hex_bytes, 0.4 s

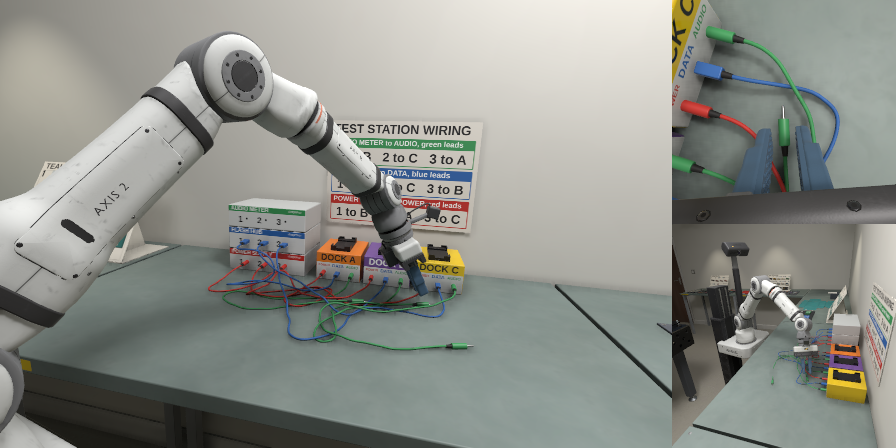R 193 278 709, 45 89 6, 13 0 -99, 19. Base. Camera 324, 1 20 98, 100 -4 0

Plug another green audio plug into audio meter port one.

7C28089747D581E845D4E800800800
